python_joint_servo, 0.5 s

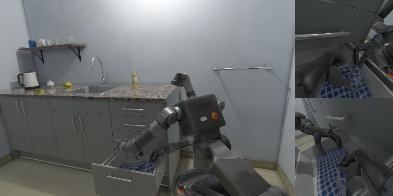R joints 48 -8 -89 82 -28 -56 125, 368 291 379, 0 74 -68, 100 -7 -7, 0, tips 14 41 126, 17 53 126, 4 49 126, -12 47 122, -28 50 110. L joints 44 53 -23 68 -70 93 125, 429 356 408, -60 -37 -71, -53 85 0, 52, tips 15 -13 124, 21 -80 125, 4 -80 126, -13 -81 122, -27 -82 109. Torso joints 10. Camera -811 829 1250, 88 -41 -24, -43 -90 -6
right.servo_j([0.837, -0.134, -1.552, 1.434, -0.481, -0.979, 2.189])
right.gripper.move(0.000)
right.move_thumb(0.014, 0.041, 0.126)
right.move_index(0.017, 0.053, 0.126)
right.move_middle(0.004, 0.049, 0.126)
right.move_ring(-0.012, 0.047, 0.122)
right.move_little(-0.028, 0.050, 0.110)
left.servo_j([0.761, 0.922, -0.400, 1.182, -1.225, 1.621, 2.189])
left.gripper.move(0.052)
left.move_thumb(0.015, -0.013, 0.124)
left.move_index(0.021, -0.080, 0.125)
left.move_middle(0.004, -0.080, 0.126)
left.move_ring(-0.013, -0.081, 0.122)
left.move_little(-0.027, -0.082, 0.109)
torso.move(0.010)

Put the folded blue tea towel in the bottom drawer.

right.move_thumb(0.018, 0.069, 0.115)
right.move_index(0.019, 0.035, 0.120)
right.move_middle(0.005, 0.042, 0.123)
right.move_little(-0.028, 0.049, 0.110)
left.servo_j([0.748, 0.905, -0.420, 1.223, -1.253, 1.595, 2.175])
left.move_middle(0.004, -0.080, 0.125)
left.move_ring(-0.013, -0.081, 0.121)
left.move_little(-0.027, -0.083, 0.109)
